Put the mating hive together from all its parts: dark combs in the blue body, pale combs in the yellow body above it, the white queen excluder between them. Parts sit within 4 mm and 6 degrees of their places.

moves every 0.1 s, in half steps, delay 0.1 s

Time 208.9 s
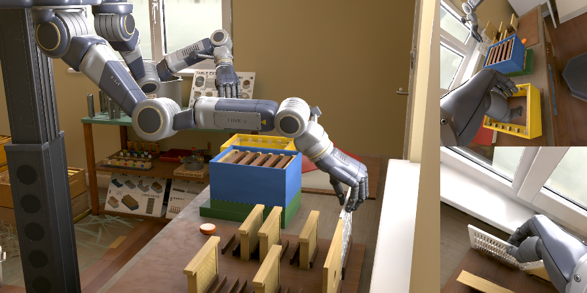C516 R570605515508597524594500466000t515538625i521552626m503552624r488552621l472551610e465560531 L503586678500600499487501599029t515475624i521431626m504431626r488431621l472429609e434566713

hold
R496488501
R498474500
R498460500
R498448500
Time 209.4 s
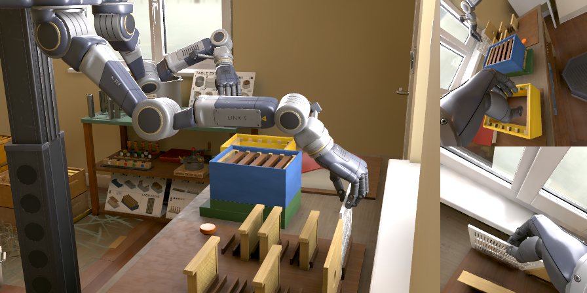C516 R570602516508597524594501466000t515538625i521552626m503552624r488552621l472551610e465560531 L503586678500600499487501599029t515475624i521431626m504431626r488431621l472429609e434566713

R496444501
R496444501
R496448503i498479490m501495497r500498499l500499499
R497448507e508484490
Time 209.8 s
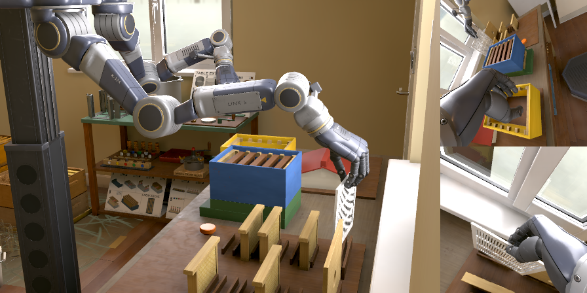C516 R569589516508597524594500466000t516539625i521553626m503552624r488551621l473549609e466558530 L503586678500600499487501599029t515475624i521431626m504431626r488431621l472429609e434566713

R497452507
R494460503
R494470501t503534482i499477489r500499500
R496476501
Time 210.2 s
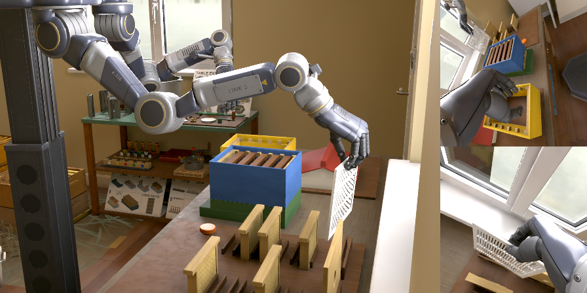C516 R569581517508597524594500465000t516539624i520553626m504552624r488551621l473549609e467556529 L503586678500600499487501599029t515475624i521431626m504431626r488431621l472429609e434566713

hold
hold
R496500499
R496498499
Rr501497499l499500500
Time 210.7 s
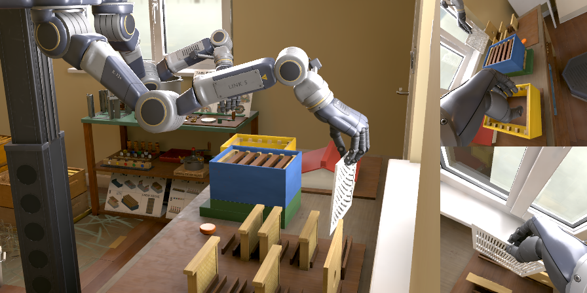C516 R569579517508597524594500466000t516539624i521553626m504552624r487551621l473549609e467555529 L503586678500600499487501599029t515475624i521431626m504431626r488431621l472429609e434566713

R491494504504504501500
R485488507509508502500
R479482508513510504500
R473478509517514505500
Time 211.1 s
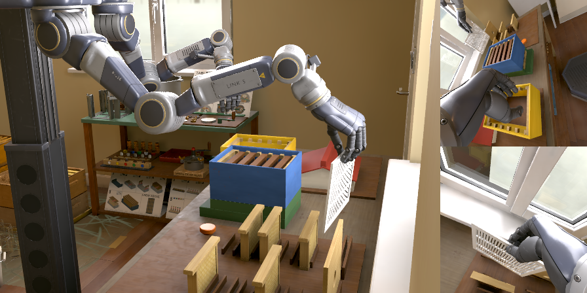C516 R567578518508596528592503462000t516539624i521553626m504552624r488551621l472549609e467556529 L503586678500600499487501599029t515475624i521431626m504431626r488431621l472429609e434566713

R471480510520516506500
R471484510518514507500t502534483m501495498l501499500
R471486510518514507500
R474490511520516506500
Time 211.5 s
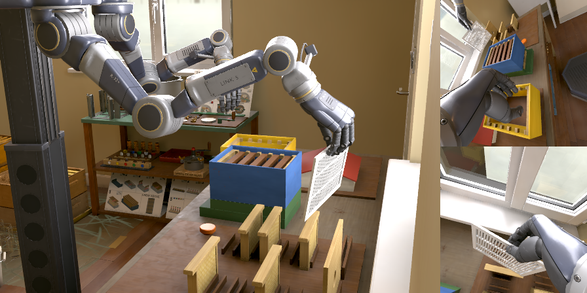C516 R561574521508591541586514452000t516539624i521553626m505553625r488551621l472549609e465559529 L503586678500600499487501599029t515475624i521431626m504431626r488431621l472429609e434566713

R476492511520516506500
R475494509518514507500
R477494509518514507500
R479496508518516507500
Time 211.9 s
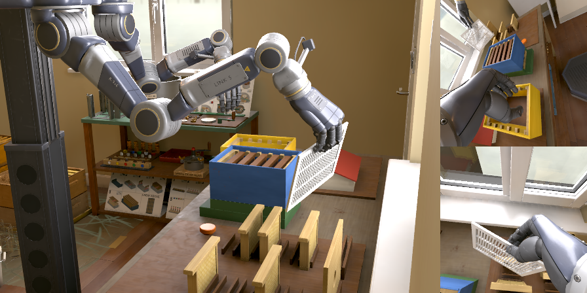C516 R556572524509585551580524445000t516539624i521553626m505553625r488551621l472549609e464560530 L503586678500600499487501599029t515475624i521431626m504431626r488431621l472429609e434566713

R482496510518516507500
R482496510520514506500
R479496508520514506500
R479498508518514507500
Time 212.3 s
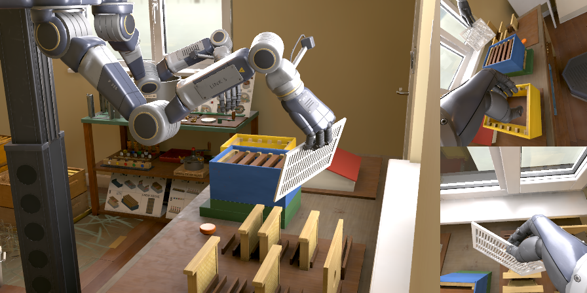C516 R553571526512578562572536440000t516539624i521553626m505553625r488551621l472549609e463562532 L503586678500600499487501599029t515475624i521431626m504431626r488431621l472429609e434566713

R482498510518516507500
R482498510520516506500
R480498510520514506500
R480500512518514507500
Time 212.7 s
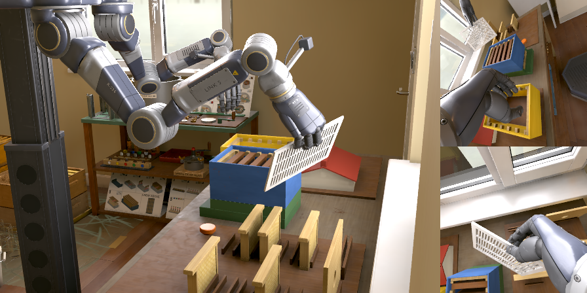C516 R549571529517569570562548438000t516539624i521553626m505553625r488551621l472549609e462565533 L503586678500600499487501599029t515475624i521431626m504431626r488431621l472429609e434566713

R478500512518516507500
R478500510517516505500t501534482i498477488m500496498l501499499
R476502513519514504500
R476502515520514506500
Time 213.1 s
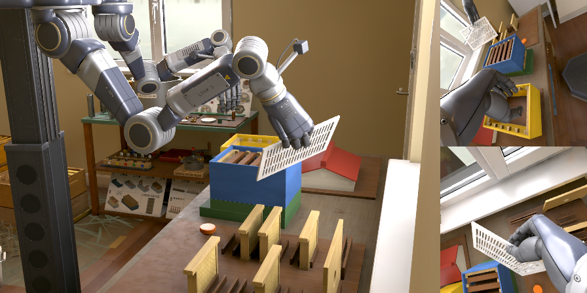C516 R545571532523559578552560439000t516539624i521553626m505553625r488551621l473549609e459569536 L503586678500600499487501599029t515475624i521431626m504431626r488431621l472429609e434566713

R475502517518514507500
R475502519518514507500
R473504519520516506500
R474504521520516506500
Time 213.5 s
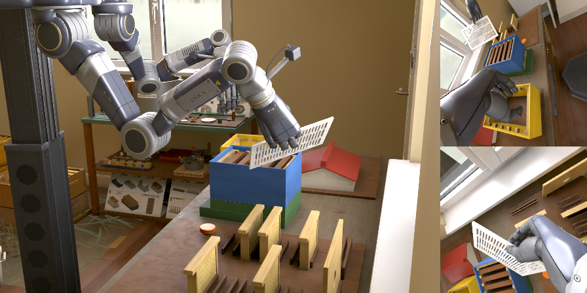C516 R540572537530549582541571443000t516539624i521554626m505553625r488551621l473549608e456573540 L503586678500600499487501599029t515475624i521431626m504431626r488431621l472429609e434566713

R476504523518514507500
R476506523518514507500
R474508525519514504500
R474510525519516504500
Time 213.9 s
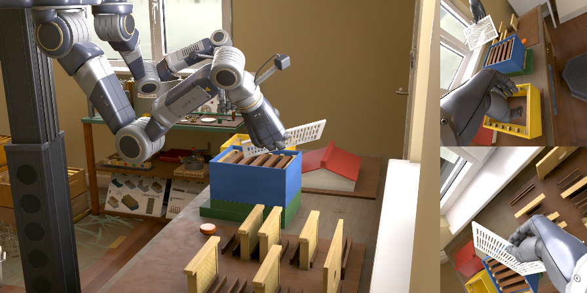C516 R536573542537540584532579448000t516539624i521554626m505553625r488551621l473549608e452576543 L503586678500600499487501599029t515475624i521431626m504431626r488431621l472429609e434566713

R472508526520516506500
R473508528518514507500
R473510530518514507500
R471510530520514506500
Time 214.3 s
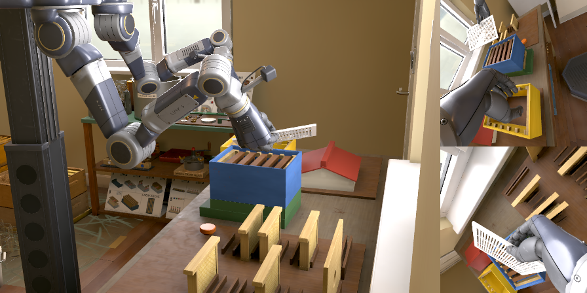C516 R530575549547529584521588457000t516539624i521554626m505553625r488551621l473549608e444581549 L503586678500600499487501599029t515475624i521431626m504431626r488431621l472429609e434566713

R472510532520514506500
R470512532519516504500
R466518537517514505500
R463526542517512505500
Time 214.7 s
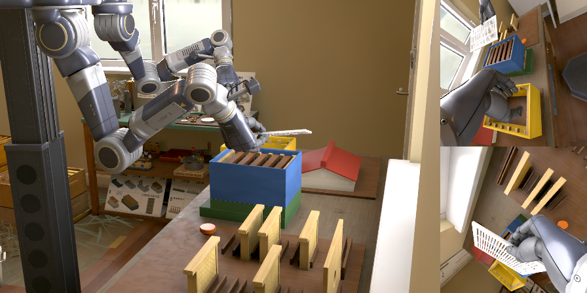C516 R525577555554521581514593467000t516539624i521554626m505553625r488551621l473549608e437585553 L503586678500600499487501599029t515475624i521431626m504431626r488431621l472429609e434566713

R464532544515512505500
R465534541515512505500t501533483i498476488r500498499
R468530537513510504500
R472526532511508502500
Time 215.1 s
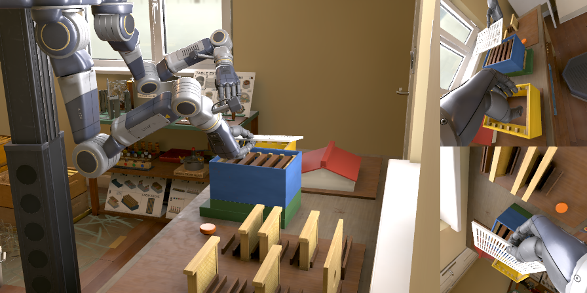C516 R518584565561514578507597477000t516539624i521553626m505553625r488551621l473549608e423589557 L503586678500600499487501599029t515475624i521431626m504431626r488431621l472429609e434566713

R478520525509504502500
R485514515504502501500
R491508508502502500500
hold
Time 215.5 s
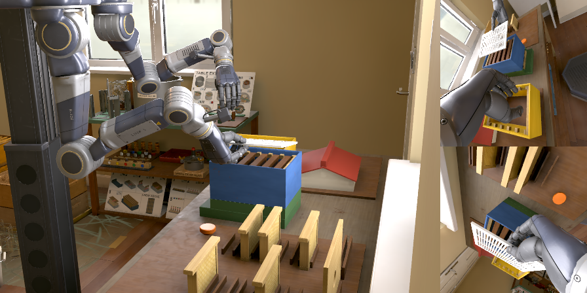C516 R514588570564511576506598481000t516539624i522553626m505553625r488551621l473549609e412590557 L503586678500600499487501599029t515475624i521431626m504431626r488431621l472429609e434566713

hold
hold
Rm500496499r500497499l499500500
hold
hold
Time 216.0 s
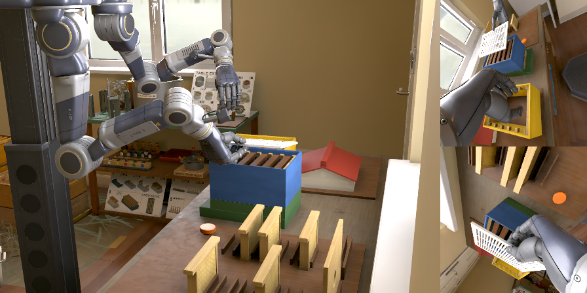C516 R514588570564511576506598481000t516539624i522553626m505553625r487551621l472549609e412590557 L503586678500600499487501599029t515475624i521431626m504431626r488431621l472429609e434566713

Rm500496498r501496498l501499500
hold
hold
R497504496502500500500
R497510496
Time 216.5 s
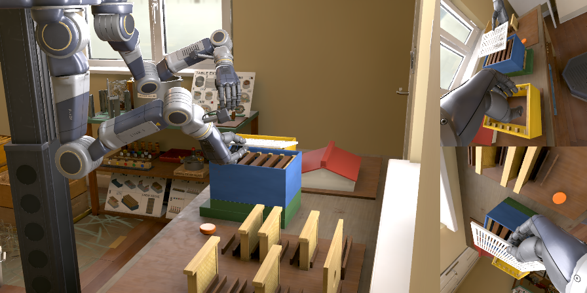C516 R514588570564511576506598481000t516539624i522553626m504553625r488551621l472549609e412590557 L503586678500600499487501599029t515475624i521431626m504431626r488431621l472429609e434566713

R497516496504498501500
R497520496506498501500
R497522496506498501500
R496522499506498501500
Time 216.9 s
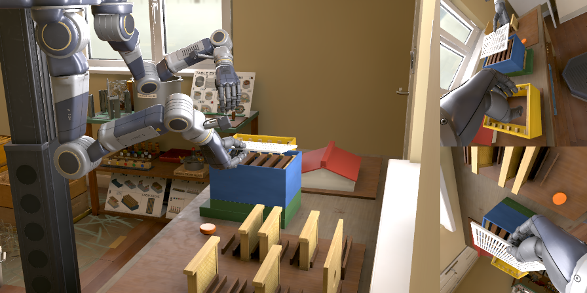C516 R514592569563509577505599484000t516539624i522553626m504553625r488551621l472549609e411590557 L503586678500600499487501599029t515475624i521431626m504431626r488431621l472429609e434566713

R498520498506498499500
R498518500504498499500
R498514500
R498508500502500500500
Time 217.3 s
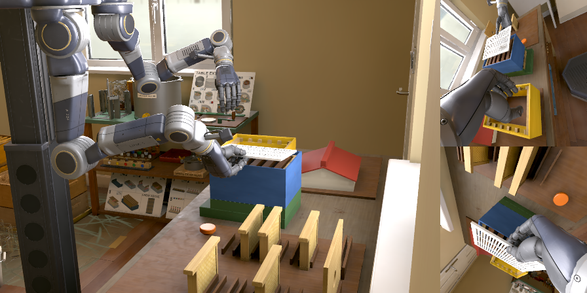C516 R514596569562507578505599488000t516539624i522553626m504553625r488551621l472549609e410590557 L503586678500600499487501599029t515475624i521431626m504431626r488431621l472429609e434566713

hold
R498500498
hold
hold
R496502499502498500500t500533483r500497499l501498499
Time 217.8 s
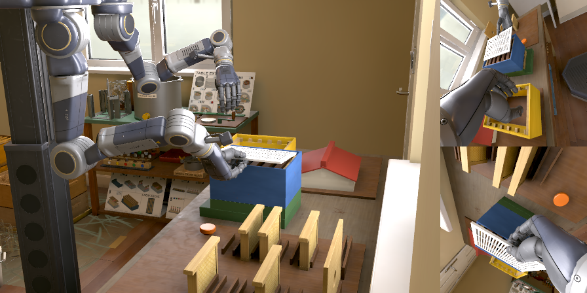C516 R514598570562506578505599488000t516539624i522553626m504553625r488551621l472549609e409590557 L503586678500600499487501599029t515475624i521431626m504431626r488431621l472429609e434566713

R496506501
R496512501502500498500
R496514499504500497500
R496514499
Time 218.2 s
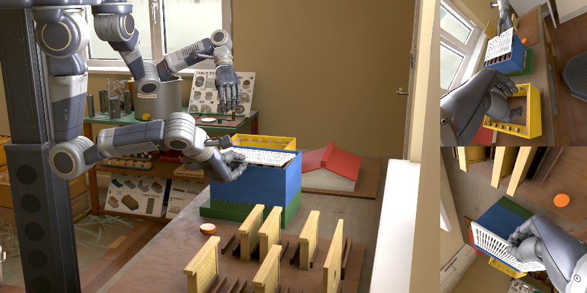C516 R513600570561504579506599490000t515539624i522553626m504553625r487551621l472549609e408590557 L503586678500600499487501599029t515475624i521431626m504431626r488431621l472429609e434566713

R497514496
R498510498502500500500
R498506498
Ri497476488r501496498l501499500
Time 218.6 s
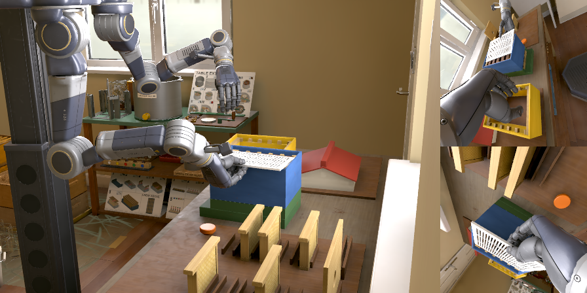C516 R513602570561503579506599491000t515539624i522553626m504553625r487551622l472549609e407590557 L503586678500600499487501599029t515475624i521431626m504431626r488431621l472429609e434566713

R498500498
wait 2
Rt500517493i499487495m500498499r500498499l501500500
Rt501500500i501500500m500499500r499500500l500500499
Rt500499500i500502500m500502500r500502500l500502500
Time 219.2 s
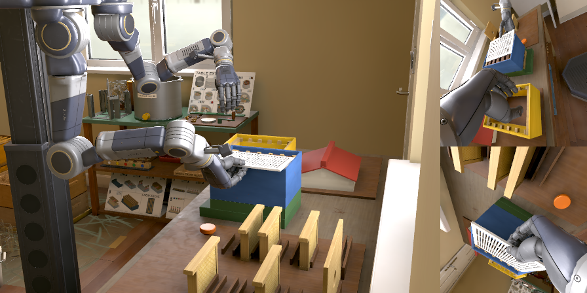C516 R513603570561503579506599491001t516538625i522553626m504553625r487551621l473549609e407590557 L503586678500600499487501599029t515475624i521431626m504431626r488431621l472429609e434566713

Rt500498500i500503500m500503500r500503500l500502500
Rt499498500i500504500m500505500r500504500l500504500
Rt499493499i500512500m500508500r500508500l500512500
Rt499486499i500516499m500515500r500517500l498520501
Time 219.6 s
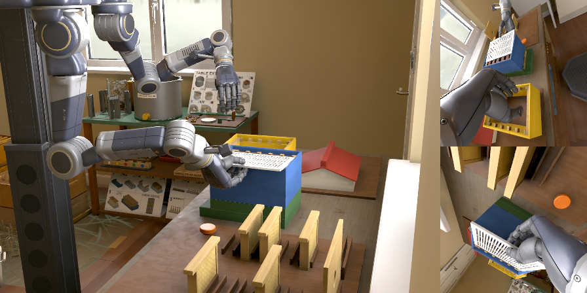C516 R513603570561503579506599491010t515534625i522559626m504558625r487556621l472554609e407590557 L503586678500600499487501599029t515475624i521431626m504431626r488431621l472429609e434566713

Rt500485500i499517499m500516500r501515500l499518501
Rt500489500i499510499
Ri499504500r500507500l501508499
hold
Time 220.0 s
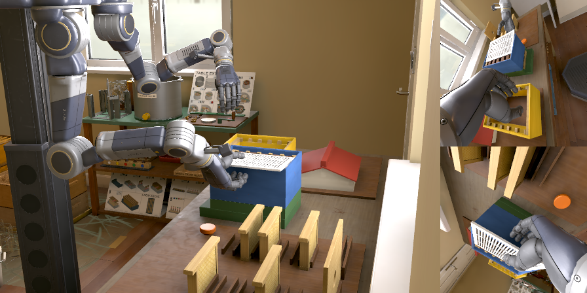C516 R513603570561503579506599491040t515520624i521575625m504574625r488572621l472573610e407590557 L503586678500600499487501599029t515475624i521431626m504431626r488431621l472429609e434566713

hold
Ri500499500r500501500
hold
R497498496498500500500
R496498491494500501500
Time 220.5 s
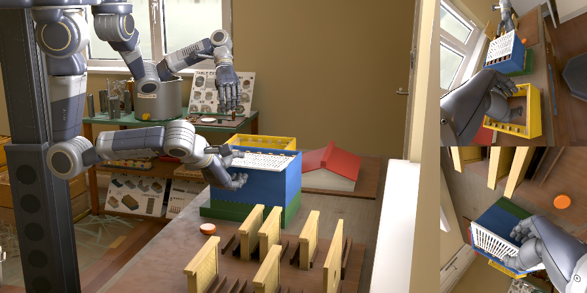C516 R513603570561504579506599491040t515519624i521574625m504574625r487575622l472576609e407590557 L503586678500600499487501599029t515475624i521431626m504431626r488431621l472429609e434566713

R495496483491500504500
R493496477487500505500
R493496477483500507500
R494496481481500508500
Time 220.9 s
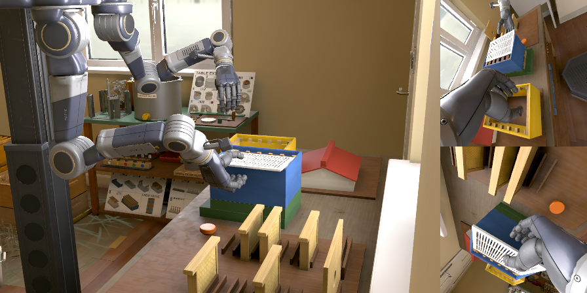C516 R512602565561514578502598481040t515519624i521574625m504574625r487575622l472576609e409590557 L503586678500600499487501599029t515475624i521431626m504431626r488431621l472429609e434566713

R495498485481500508500
R495502487483500507500
R496504489483500507500
R496506491481500508500
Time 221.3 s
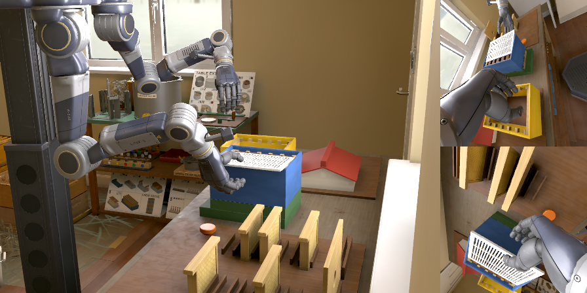C516 R512603563560526576497595469040t515519624i521574625m504574625r487575622l472576609e411590557 L503586678500600499487501599029t515475624i521431626m504431626r488431621l472429609e434566713

R498508492483500505500
R497510494485500505500
R497510496487500507500
R498508498491500504500
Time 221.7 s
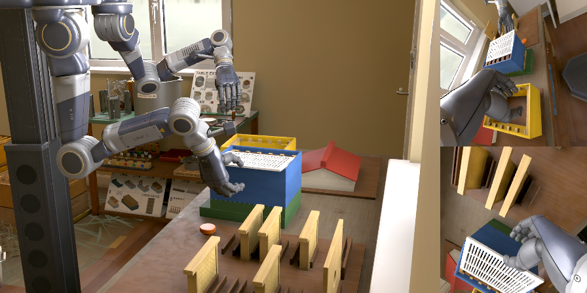C516 R512606561558540571492590456040t515519624i521574625m504574625r487575622l472576609e414590557 L503586678500600499487501599029t515475624i521431626m504431626r488431621l472429609e434566713

hold
R500500498498500500500
R500500498
hold
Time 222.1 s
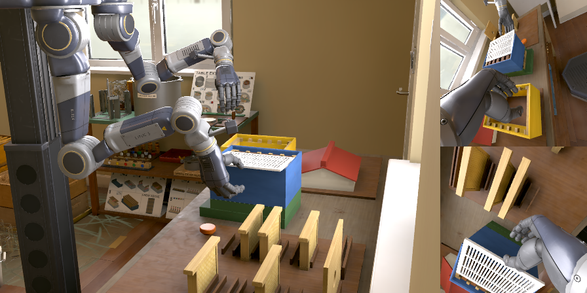C516 R512607561558542570491588454040t515519624i521574625m504574625r487575622l472576609e414590557 L503586678500600499487501599029t515475624i521431626m504431626r488431621l472429609e434566713

hold
R498498502
R501498506
R502500510
R503500514
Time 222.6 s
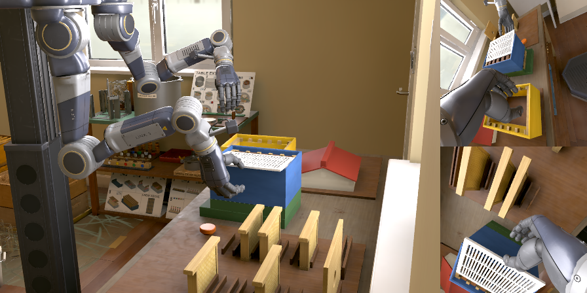C516 R512607562558542570491588454040t515519624i521574625m504574625r487575622l472576609e414590557 L503586678500600499487501599029t515475624i521431626m504431626r488431621l472429609e434566713

R503500516
R505500515
R505500513
R503498514
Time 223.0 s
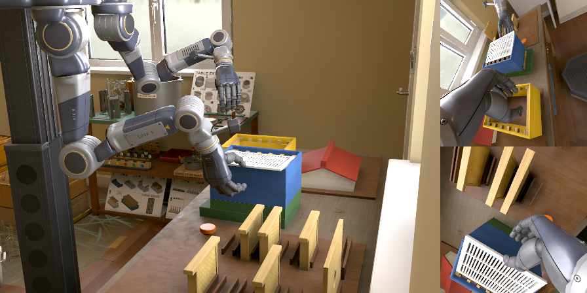C516 R514607566558542570491588454040t515519624i521574625m504574625r487575622l472576609e415590557 L503586678500600499487501599029t515475624i521431626m504431626r488431621l472429609e434566713

R503498516
R503498516
R503500514
R502500512
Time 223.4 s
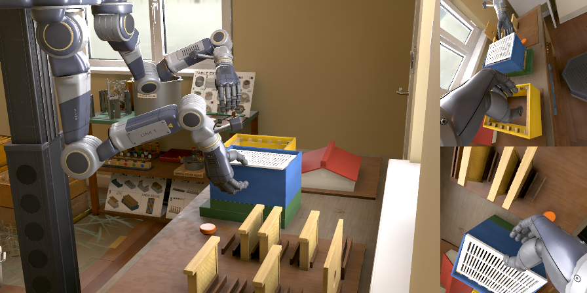C516 R515607569558542570492588454040t515519624i521574625m504574625r487575622l472576609e415590557 L503586678500600499487501599029t515475624i521431626m504431626r488431621l472429609e434566713

R502500508
R501500504
hold
R498498500
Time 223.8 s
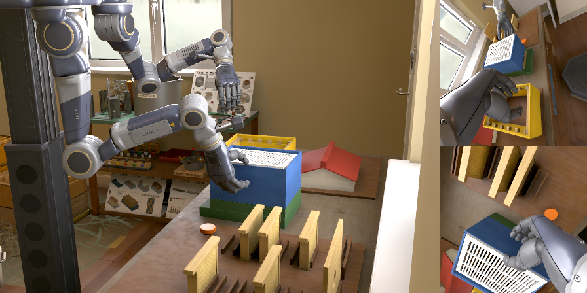C516 R515607571558542570491588454040t515519624i521574625m504574625r487575622l472576609e416590557 L503586678500600499487501599029t515475624i521431626m504431626r488431621l472429609e434566713

hold
hold
R500502500
R501502504
hold
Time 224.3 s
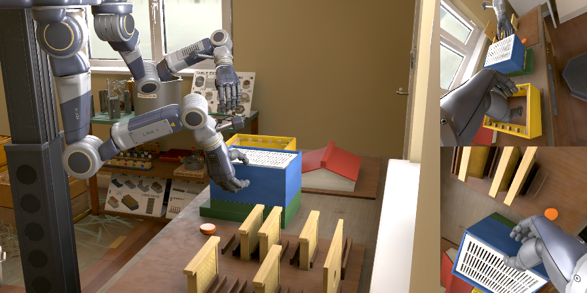C516 R516607571558542570491588454040t515519624i521574625m504574625r487575622l472576609e416590557 L503586678500600499487501599029t515475624i521431626m504431626r488431621l472429609e434566713

hold
hold
R496482491 L499498494
R493464485 L500500490502500500500
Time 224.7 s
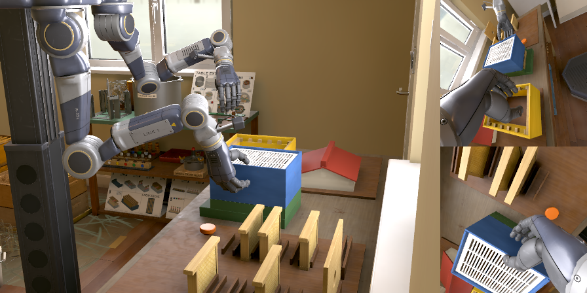C516 R516607572558542570491588454040t515519624i521574625m504574625r487575622l472576609e416590557 L503586678500600499487501599029t515475624i521431626m504431626r488431621l472429609e434566713

R493454483497494496500 L503500483
R493452485493488493500 L504500479502502500500
R498462490489482488500 L506498478
R501476496487478484500 L506498478500502500500
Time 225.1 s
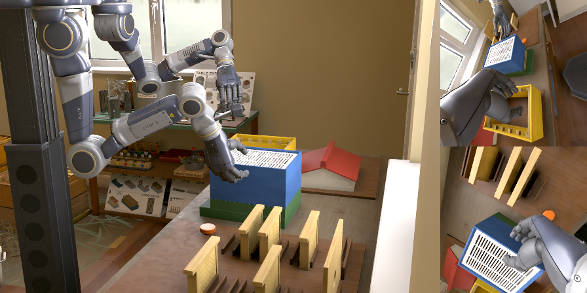C516 R515598569556543571496587451040t515519624i521574625m504574625r487575622l472576609e419589557 L504586675500600500487500599029t515475624i521431626m504431626r488431621l472429609e436566713

R502482498485476485500 L506498480500502502500
R502484498485474485500 L506498480502502500500
R502484498484474483500 L506498478502502500500
R501484496484476483500 L506500476502502500500
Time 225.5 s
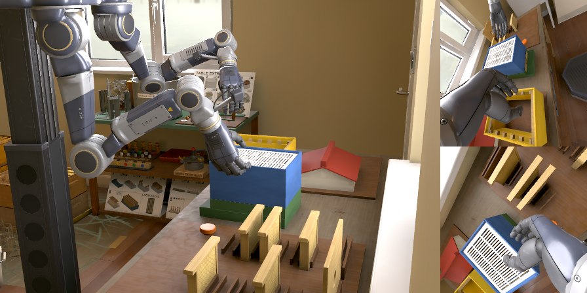C516 R515593569546545576518580442040t515519624i521574625m504574625r487575622l472576609e420589557 L506586671500600501489499599029t515475624i521431626m504431626r488431621l472429609e440565712

R501486496485476485500 L506500478
R504486497484474483500 L504500479502502500500
R504488499484474483500 L504500479
R504488499485476485500 L506498478500502500500
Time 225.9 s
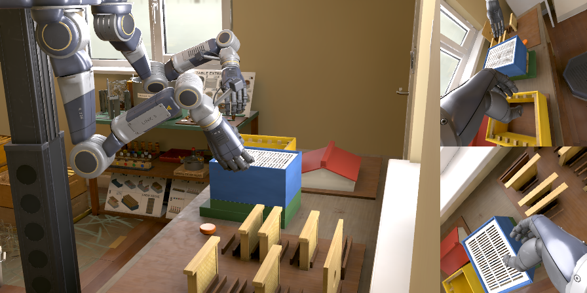C516 R516591568537549579539568439040t515519624i521574625m504574625r487575622l472576609e421589556 L508586666500600503490497599029t515475624i521431626m504431626r488431621l472429609e443565711

R504488499485476485500 L504498481500502500500
R502488500484476483500 L504498481502502500500
R502490498484476483500 L504498479502502500500e515492501
R502490498484474483500 L504498479502502500500
